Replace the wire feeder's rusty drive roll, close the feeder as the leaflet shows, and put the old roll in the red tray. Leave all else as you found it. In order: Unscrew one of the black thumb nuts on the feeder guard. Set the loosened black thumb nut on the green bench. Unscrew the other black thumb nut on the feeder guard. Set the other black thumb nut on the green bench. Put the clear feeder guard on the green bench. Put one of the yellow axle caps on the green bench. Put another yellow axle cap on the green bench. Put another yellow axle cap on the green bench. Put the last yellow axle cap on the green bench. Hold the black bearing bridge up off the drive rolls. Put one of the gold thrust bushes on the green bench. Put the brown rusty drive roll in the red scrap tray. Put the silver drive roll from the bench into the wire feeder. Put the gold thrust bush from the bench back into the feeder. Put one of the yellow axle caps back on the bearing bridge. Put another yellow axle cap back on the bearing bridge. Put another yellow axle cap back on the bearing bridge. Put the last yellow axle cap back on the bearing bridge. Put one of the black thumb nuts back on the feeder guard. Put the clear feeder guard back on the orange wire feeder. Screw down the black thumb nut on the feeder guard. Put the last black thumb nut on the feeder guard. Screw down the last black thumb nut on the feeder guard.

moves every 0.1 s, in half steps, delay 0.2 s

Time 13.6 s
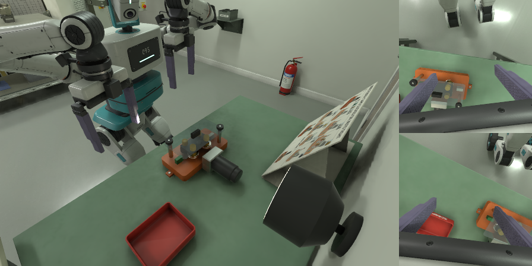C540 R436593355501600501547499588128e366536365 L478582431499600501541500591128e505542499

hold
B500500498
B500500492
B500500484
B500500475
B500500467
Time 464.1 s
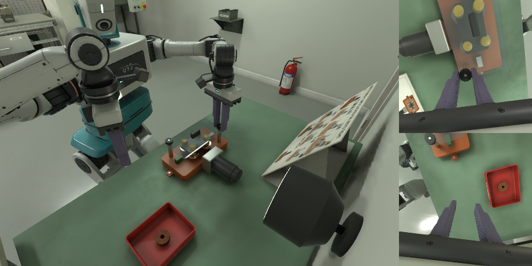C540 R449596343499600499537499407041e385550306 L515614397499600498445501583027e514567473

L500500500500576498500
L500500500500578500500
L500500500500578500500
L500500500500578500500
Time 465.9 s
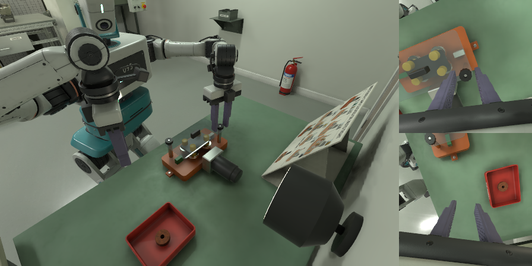C540 R449596343499600499537499407041e385550306 L513615399499600500581501559042e514568473

L500500500500488500500
L500500500500446500500
L500500500500404500500
L502500500500386500500
L502500500500384500500
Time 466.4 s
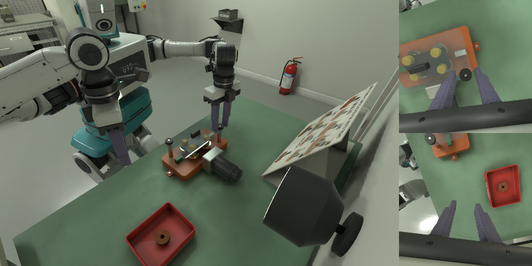C540 R449596343499600499537499407041e385550306 L513615399499600500561501579042e514568473

L500500500498384500500
L500500500498384500500
L500500500500382500500
L500500498500382500500
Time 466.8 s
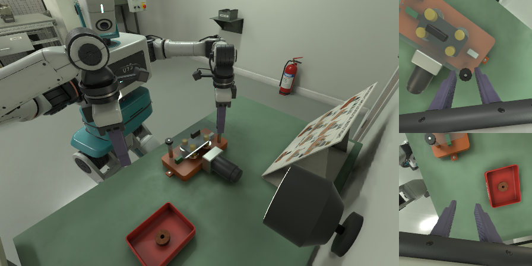C540 R449596343499600499537499407041e385550306 L515615397499600498476502597042e514567473

L500500500498384500500
L500500502498384500500
L500500500500384500500
L500498498500384500500
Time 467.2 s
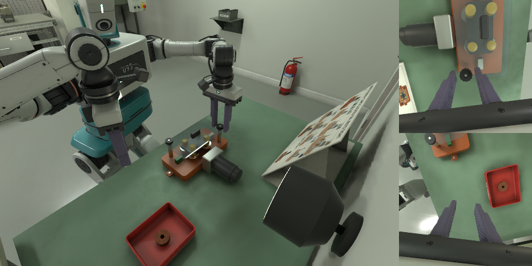C540 R449596343499600499537499407041e385550306 L517615397501600498409502542042e514567473

L500498500498384500500
L498500502498396500500
L498502500500438500500
hold
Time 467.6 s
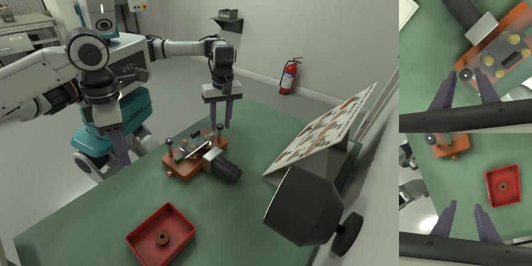C540 R449596343499600499537499407041e385550306 L518614399502600499410501456042e513567472

L502500500500498500500
hold
hold
L500500500500500500497
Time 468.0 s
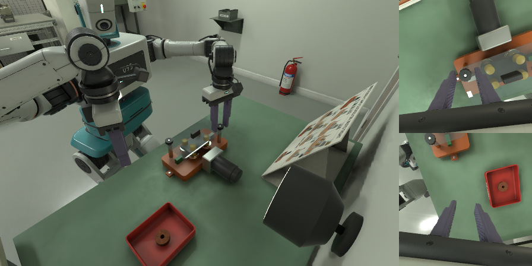C540 R449596343499600499537499407041e385550306 L518615399502600499419501441042e513567472

hold
hold
hold
L500500500500500500497
hold
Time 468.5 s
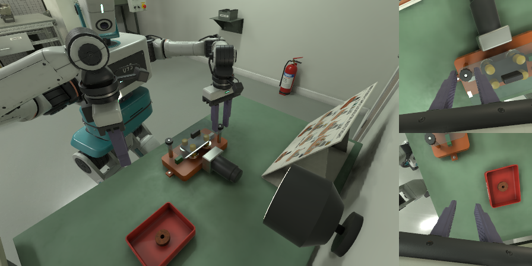C540 R449596343499600499537499407041e385550306 L518615399502600499419501441039e513567472

L500500500500500500497
hold
L500500500500500500497
hold
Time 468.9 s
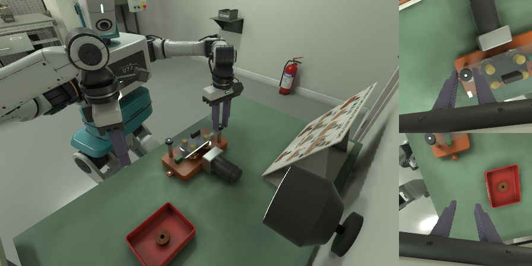C540 R449596343499600499537499407041e385550306 L518615399502600499419501441033e513567472

L500500500500500500497
hold
L500500500500500500497
hold
